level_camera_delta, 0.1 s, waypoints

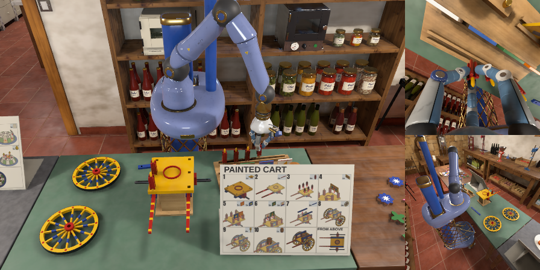R 224 843 1043, 0 100 0, -99 0 -13, 15, tips 0 -14 145, 14 6 146, -16 8 146. Base. Camera 937, -1 60 80, 100 2 0

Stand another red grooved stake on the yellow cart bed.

R500487500499501501485t500506497i487496495m512496495 B500500500
